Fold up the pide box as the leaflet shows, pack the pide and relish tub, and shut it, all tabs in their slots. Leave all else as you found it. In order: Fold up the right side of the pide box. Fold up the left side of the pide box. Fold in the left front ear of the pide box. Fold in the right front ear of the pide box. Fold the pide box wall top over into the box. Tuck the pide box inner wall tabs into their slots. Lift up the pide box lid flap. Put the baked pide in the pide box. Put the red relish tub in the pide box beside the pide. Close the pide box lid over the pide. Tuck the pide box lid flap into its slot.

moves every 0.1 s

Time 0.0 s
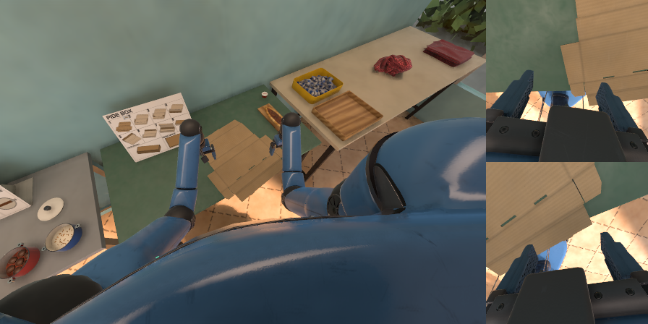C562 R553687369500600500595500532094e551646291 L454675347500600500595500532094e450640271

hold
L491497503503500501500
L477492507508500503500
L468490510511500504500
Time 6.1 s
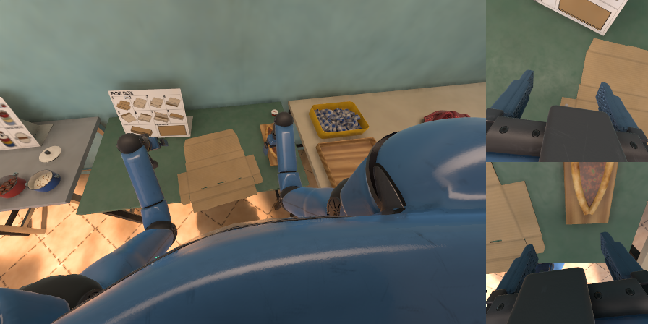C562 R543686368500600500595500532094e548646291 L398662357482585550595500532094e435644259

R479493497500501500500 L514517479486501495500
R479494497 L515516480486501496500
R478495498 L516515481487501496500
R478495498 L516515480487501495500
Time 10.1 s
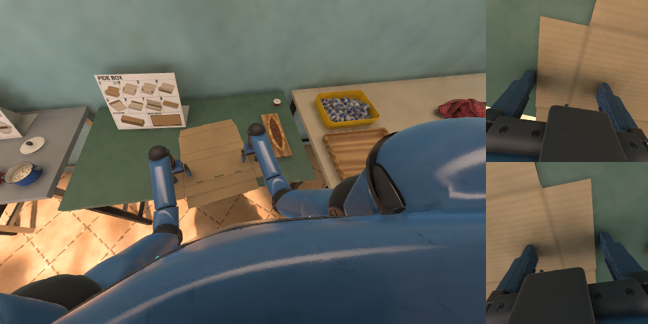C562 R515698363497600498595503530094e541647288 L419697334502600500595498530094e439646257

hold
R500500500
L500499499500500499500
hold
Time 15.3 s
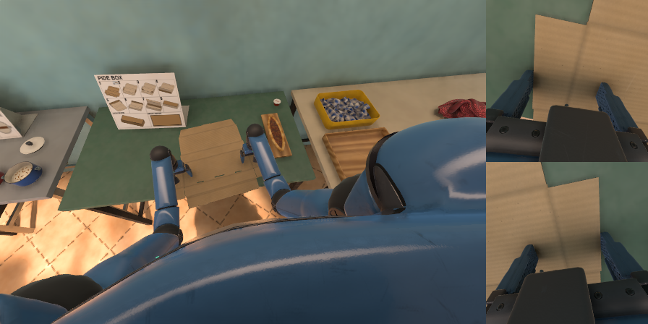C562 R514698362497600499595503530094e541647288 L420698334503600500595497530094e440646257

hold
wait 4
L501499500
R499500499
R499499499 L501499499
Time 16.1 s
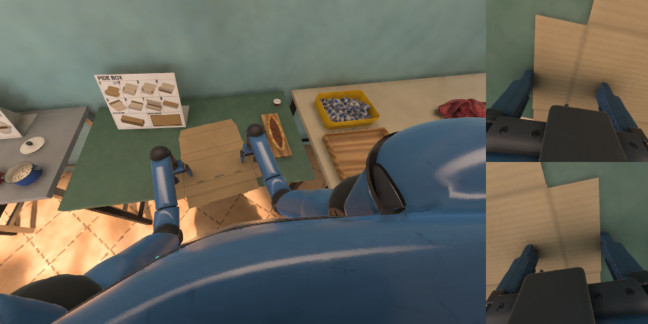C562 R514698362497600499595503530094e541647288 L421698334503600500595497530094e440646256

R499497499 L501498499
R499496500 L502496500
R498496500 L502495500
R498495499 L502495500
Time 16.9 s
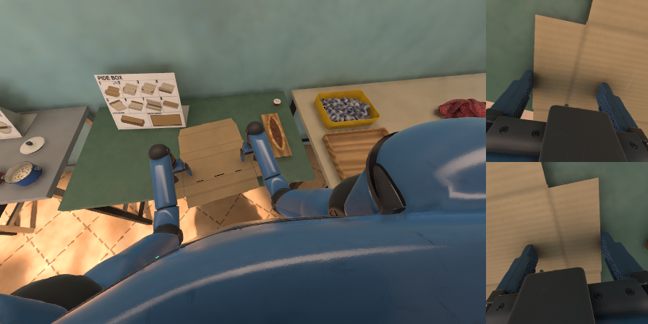C562 R514694362498600499595502530094e541647288 L421694333502600500595498530094e440646257

R495494498 L505494502
R494493498 L506494503
R492493498 L507494503
R492494498 L507494502
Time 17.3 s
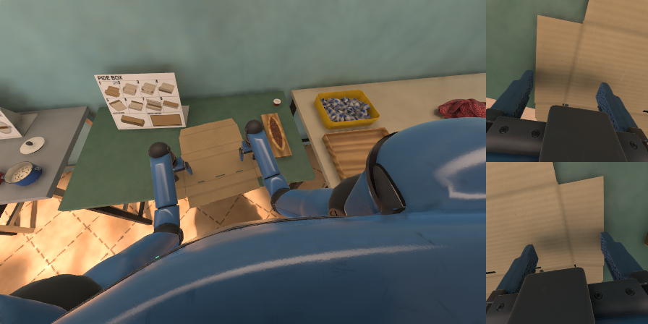C562 R512691362498600499595503530094e540646288 L423692334503600500596498530094e440646257

R495495499 L506494501
hold
hold
hold
R503502501 L498503500500500501500
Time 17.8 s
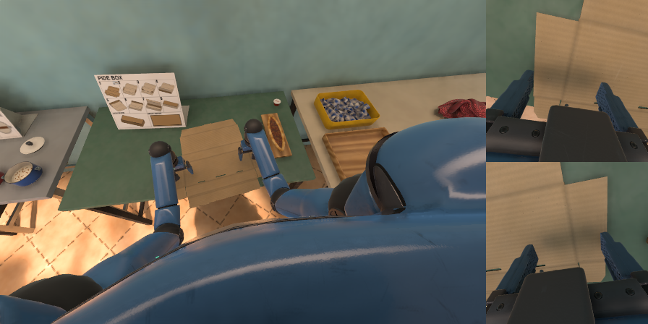C562 R511690362497600499595503530094e540646289 L423691334503600500595497530094e440646257

R507504502500500501500 L497506500
R508505502499500502500 L497506499
R508505502499500502500 L497505499500500501500
R508504503 L497506500
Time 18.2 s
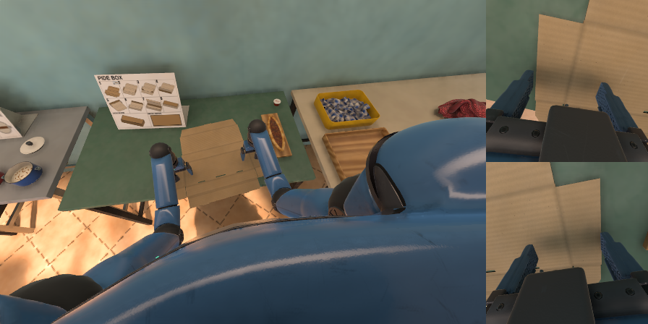C562 R514693363495600498595506530094e541646289 L422693334502600500595498530094e440646257

R507504502500500501500 L497506501500500501500
R504505501500500502500 L498505501
R501506500 L500505500
R500506499500500501500 L501505500
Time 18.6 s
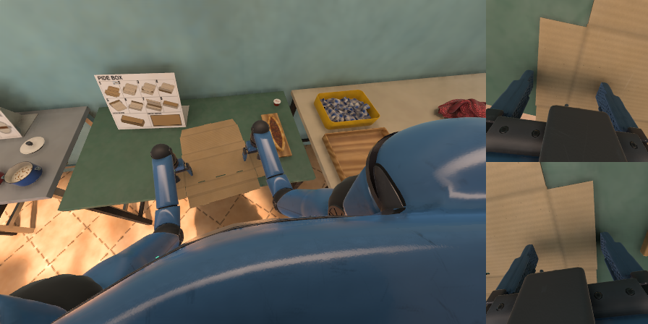C562 R516695363492600497595508530094e542647289 L421696334501600500596499530094e440646257

R500506499 L500506500
R500505499 L500506500
R499503499 L500505500
L500503500
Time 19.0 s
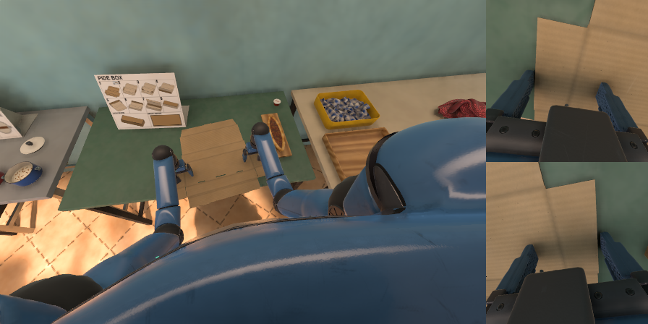C562 R516697363492600497595509530094e542647288 L421698335501600500596499530094e440646257

hold
hold
R498501502499500500500
R497501502
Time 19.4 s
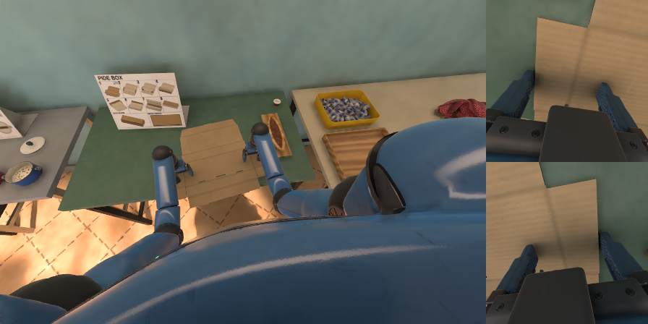C562 R516698363492600497595509530094e542647289 L421698335502600501596498530094e440646257

R497500501500500501500
R498499501
R499497500499500502500
R499495500499500503500
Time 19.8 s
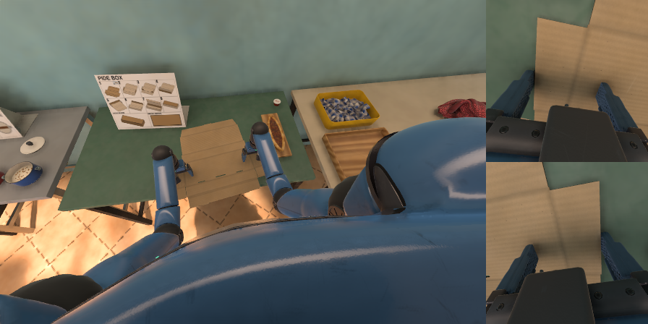C562 R515697363490599496595510530094e542647289 L421698335502600501596498529094e440646257

R498493500499500503500
R497492500499500503500
R496492500499500503500
R495491499499500503500
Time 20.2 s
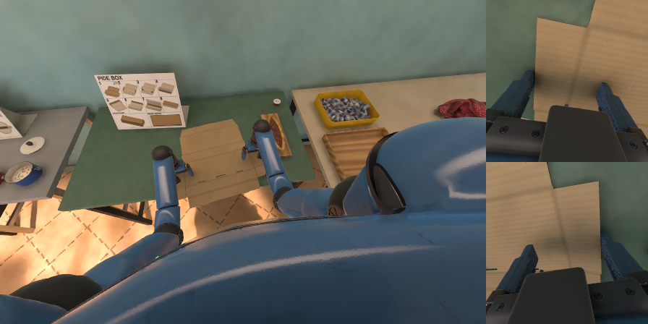C562 R514694363486599495594515529094e542646290 L421698335502600501596498530094e440646257

R495490498499500504500
R495490498499499504500
R493491498499499504500
R492492498498500504500
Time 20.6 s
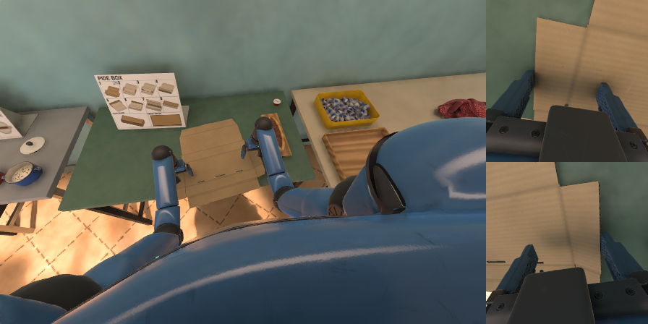C562 R513690363481598494593520530094e543646290 L421698335501600501596499530094e440646257

R492493497498500504500
R493493497499500504500
R492493498499500504500
R492494498498500504500
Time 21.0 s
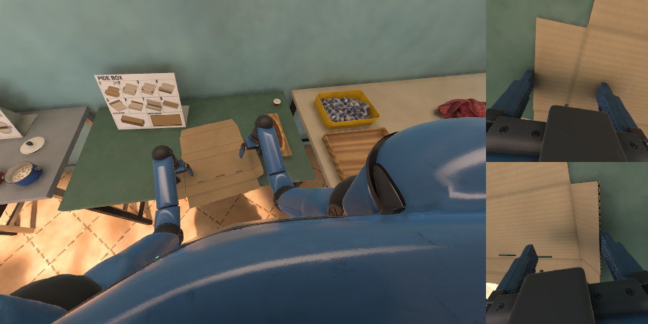C562 R510686362476597492592525529094e543646291 L421698335501600501596499530094e440646257

R492495498
R492495498499500503500
R491496498499500504500
R492497498499500504500
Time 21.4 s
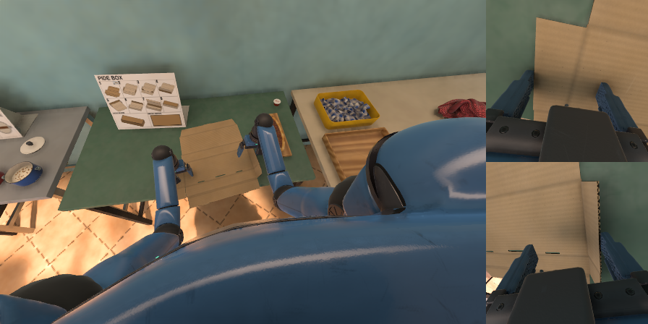C562 R508684361473596491591529528094e542646291 L421698335501600501596499530094e440646257

R494498499
hold
hold
hold
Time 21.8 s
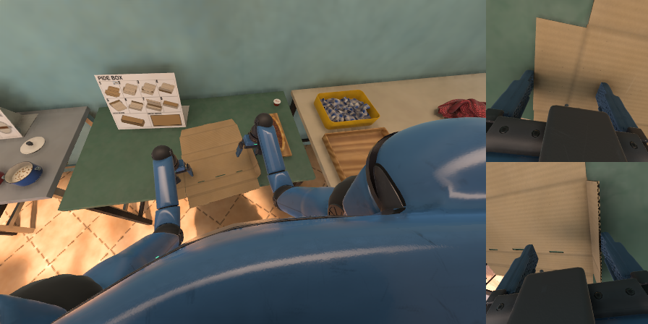C562 R506683361471595491591531528094e542646291 L421698335501600501596498530094e440646257

R495500498
R491500496500499499500
R489501495501499497500
R489502496501500497500
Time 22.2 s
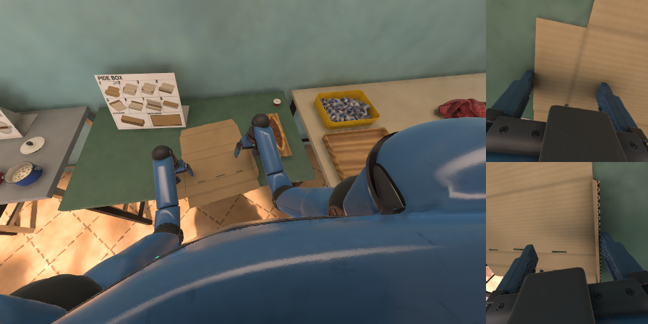C562 R504683360473596491591528529094e541646291 L421698335501600501596499530094e440646257

R489503496501500497500
R489504497501500496500
R490505497501500496500
R491506497500500496500
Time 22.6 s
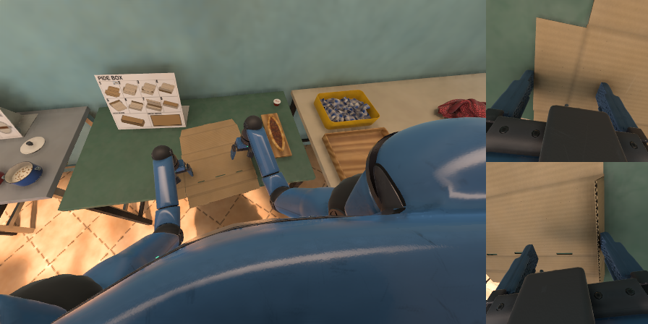C562 R499684359480598494593521530094e539646290 L421698335501600501596499530094e440646257

R492506497500500497500
R492506497
R496504498500500500500
R498502499500500500500
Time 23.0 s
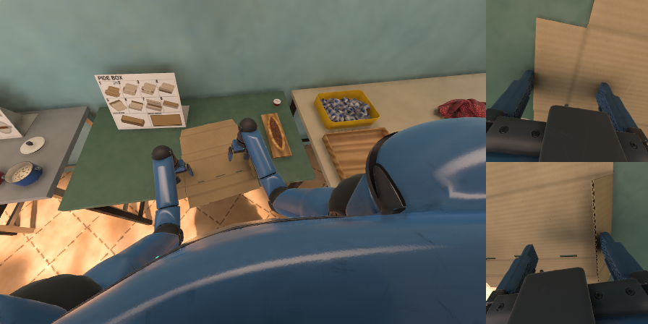C562 R497686358483598494594518530094e538646290 L421698335501600501596498530094e440646257

hold
hold
R505498502
R510495504
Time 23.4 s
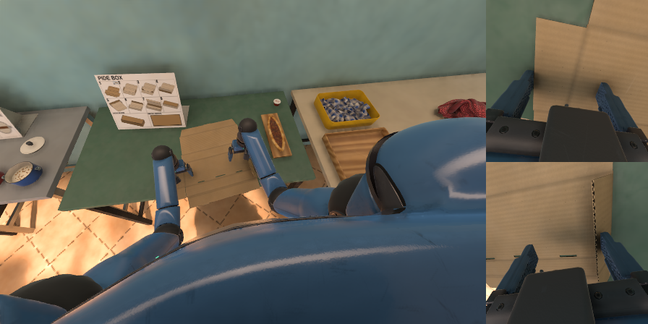C562 R498686358483598494594518530094e538646290 L421698335501600501596498530094e440646257

R512495505
R513496506
R514498506
R514500506
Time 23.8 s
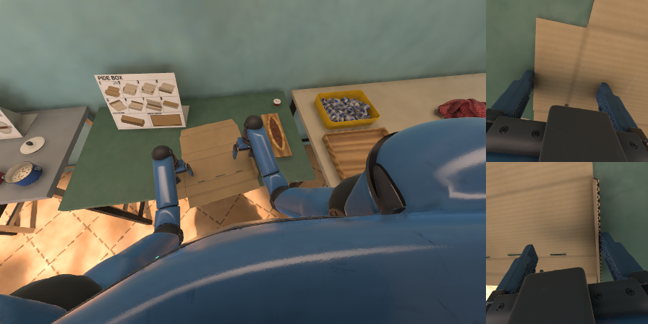C562 R504684360483598494594518530094e540646291 L421698335502600501596498530094e440646257

R509500503
R503500501
hold
hold
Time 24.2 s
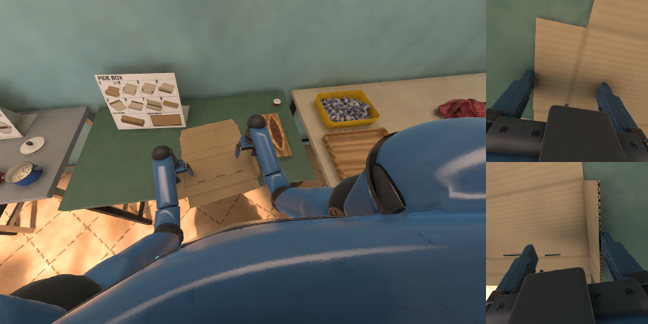C562 R506685361483598494594518530094e540646291 L421698335502600501596498530094e440646257

R493500498500501499500
R486501495
R484502494501500499500
R485504494
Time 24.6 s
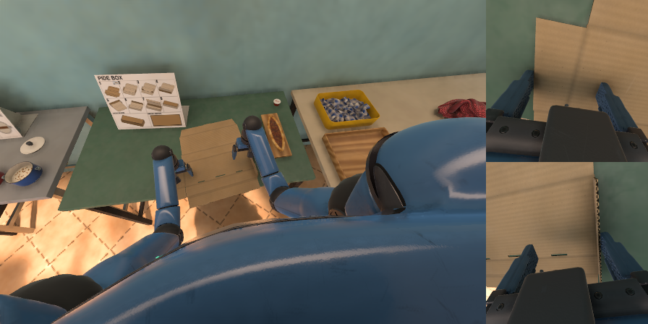C562 R501685359484599495594516529094e539646290 L421698335501600501596498530094e440646257

R486507495500500499500
R488509497
R489509497500500499500
R491509497500500498500
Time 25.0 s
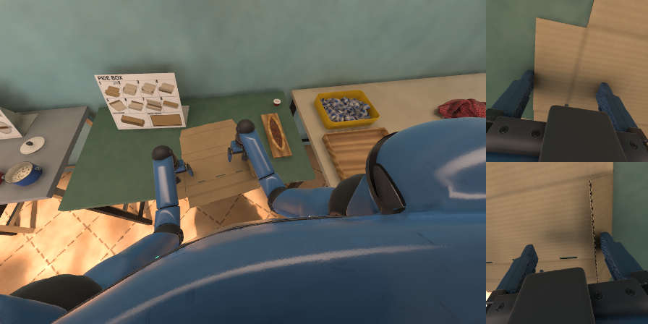C562 R496688357487599495595514529094e537646289 L421698335501600501596498530094e440646257

R493508498500500499500
R495507498
R496505499
hold
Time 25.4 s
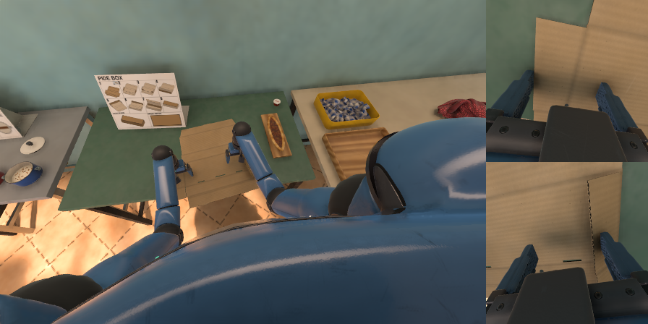C562 R494690357489599496595512529094e536646289 L421698335501600501595499530094e440646257

hold
hold
hold
hold
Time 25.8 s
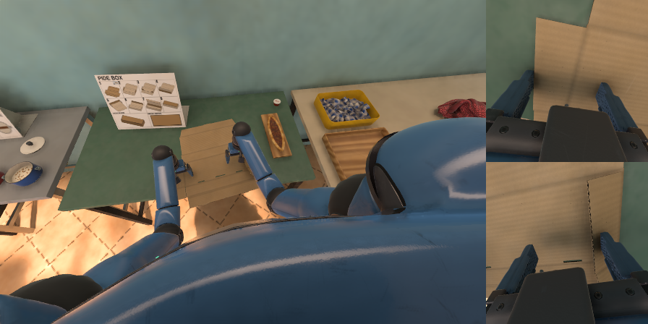C562 R494690357489599496595512529094e536646289 L421698335501600501595498530094e440646257

hold
hold
hold
hold
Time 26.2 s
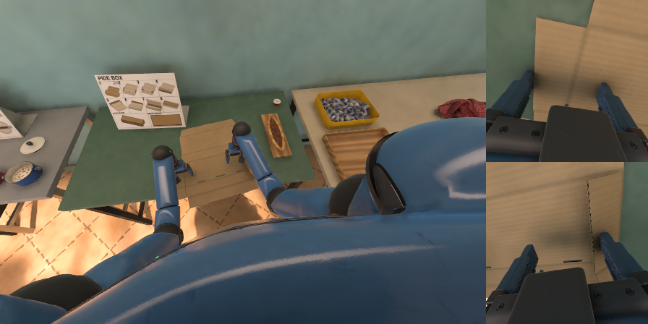C562 R494690357489599496595512529094e536646289 L421698335501600501595499530094e440646257

hold
hold
R500499500499500503500
R502496501499499504500
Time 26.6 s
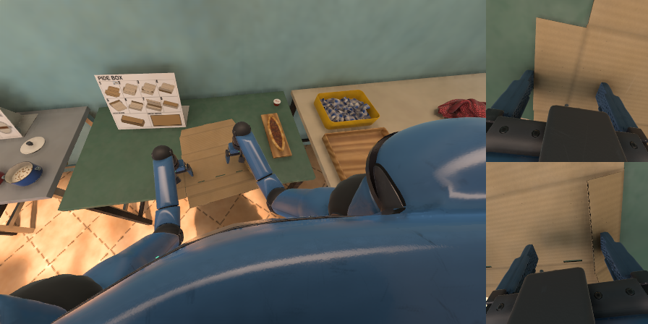C562 R494690357487599496595513529094e536646289 L421698335501600501595498530094e440646257

R506493502500499502500
R510491503500500499500
R513492504500500498500
R516494505501500498500
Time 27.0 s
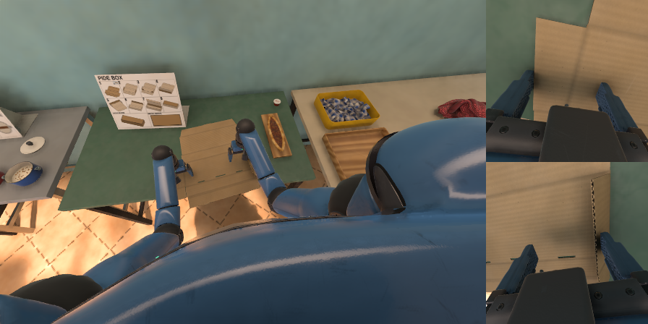C562 R498687358488599496595513530094e537646290 L421698335502600501596498530094e440646257

R518497505
R517498505500500499500
R511499503500500498500
hold
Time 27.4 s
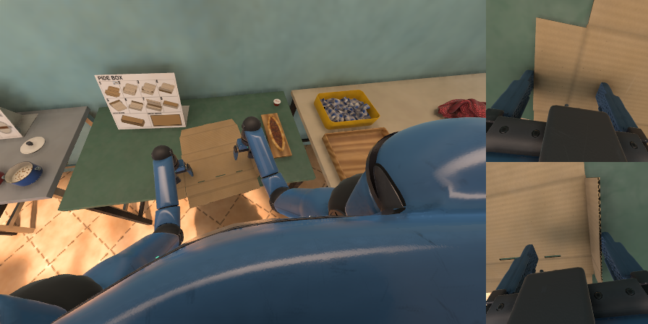C562 R505686360490599496595511530094e539646290 L421698335502600501596498530094e440646257

hold
hold
R502496502501500499500
R505493503501500497500
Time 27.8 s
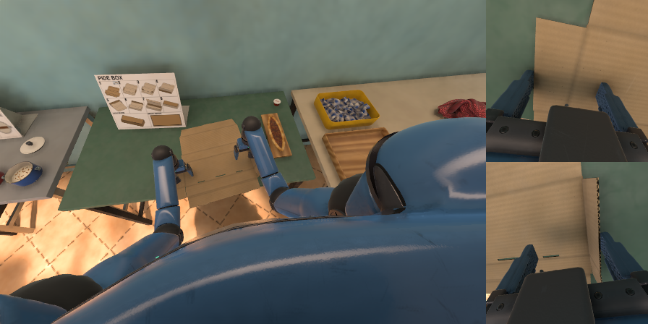C562 R506684360492600498595509530094e539646290 L421698335502600501596498530094e440646257

R503490503501500496500
R500490501501500496500
R500493500
hold
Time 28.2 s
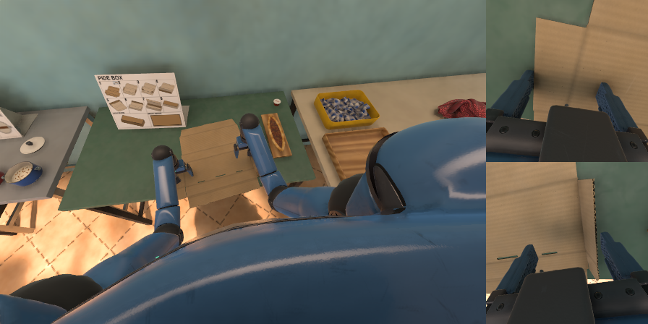C562 R506681361496600499595504530094e538645291 L421698335502600501596498530094e440646257

R500500501
hold
R498501500500500499500
R490501498501500498500
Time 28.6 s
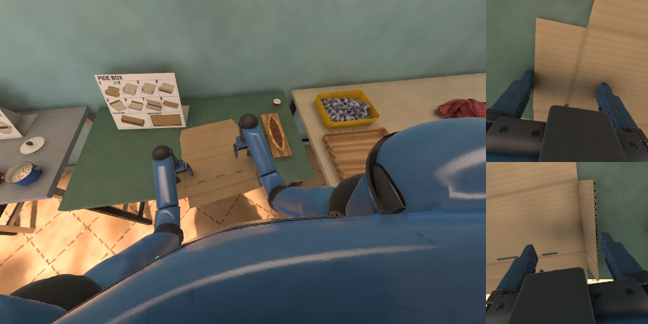C562 R505681361497600499595503530094e538645291 L421698335502600501596498530094e440646257

R480502497501500498500
R476501496500500498500
R477501496500500498500
R478506496
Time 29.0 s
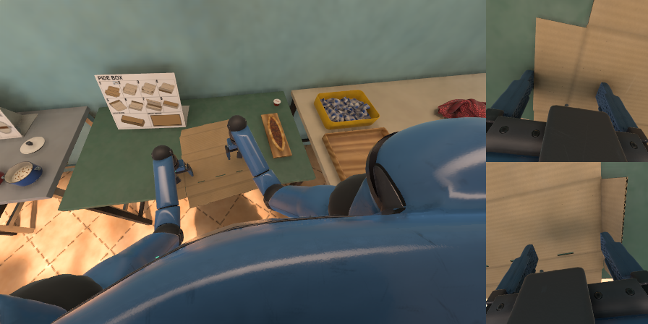C562 R495682359500600500595500530094e534644292 L421698335502600501596498530094e440646257

R478512496
R478514496500500500500
R479513496
R484514496
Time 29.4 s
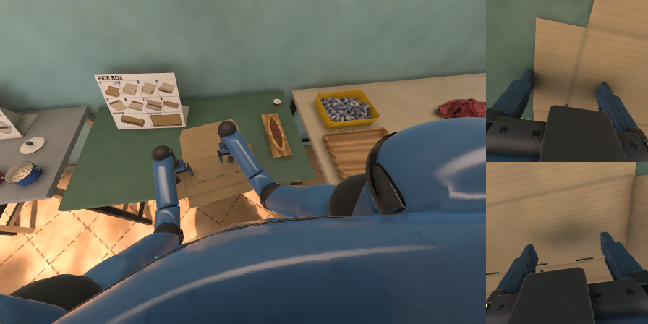C562 R486688357501600500595499530094e530644292 L421698335502600501596498530094e440646257

R490515497
R493515498
R493514499
R496514500
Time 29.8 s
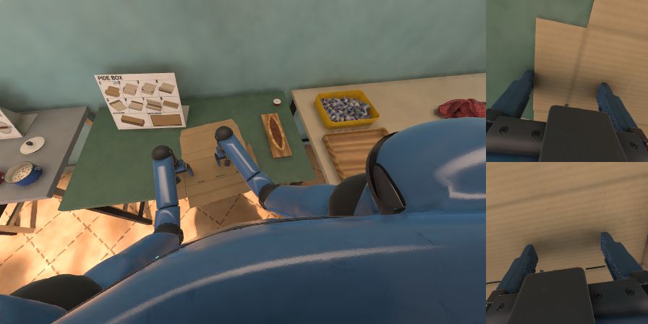C562 R482695356501600500595500530094e529643292 L421698335502600501596498530094e440646257

R499513500
R500508500
R500503500
hold
hold
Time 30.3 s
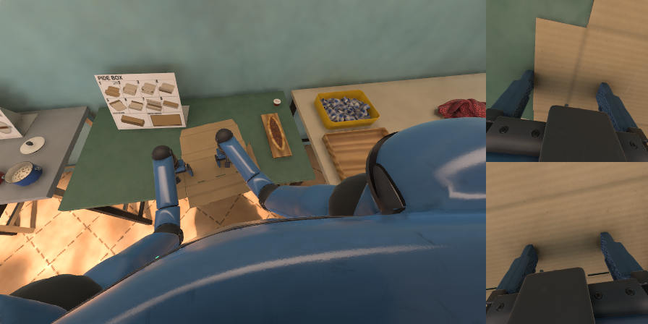C562 R482698356500600500595500530094e529643291 L421698335502600501596498530094e440646257

R500502500
R500504500
R501506500
R501508500
hold
